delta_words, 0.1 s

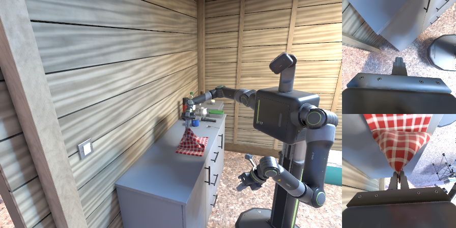R 93 631 1431, -18 76 -62, 95 -4 -32, 7. L 291 670 755, -41 83 37, 89 29 34, 0. Camera 830, -2 34 94, 100 6 0

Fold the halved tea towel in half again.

R right 1 up 2 away 12 tipright 1 open 1 L right 0 tipaway 0
